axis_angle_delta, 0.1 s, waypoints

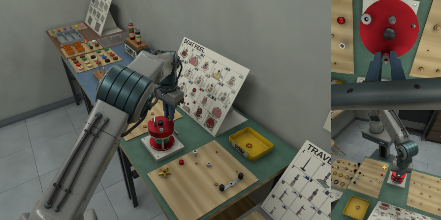R 494 455 131, -1 0 -100, -42 91 0, 14. Camera 266 -257 731, 23 76 -61, 94 -33 -5

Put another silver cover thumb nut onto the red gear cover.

position: 0.1 0.0 -0.5; rotation: -0.38 -0.70 -0.60 0.6; gripper: 0.0
